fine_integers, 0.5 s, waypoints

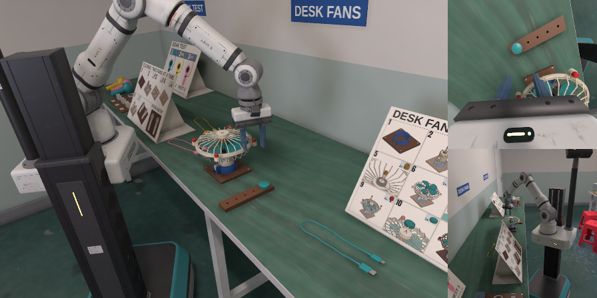R -137 -556 138, 1 0 -100, -13 99 0, 45. Base. Camera -1034 -479 603, 89 2 -46, -4 -99 -11
-13734,-55593,13829,-2039,31284,29,4538,0,0,0

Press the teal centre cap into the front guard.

-18815,-57599,6829,-4112,31144,-64,5038,-140,-2,0
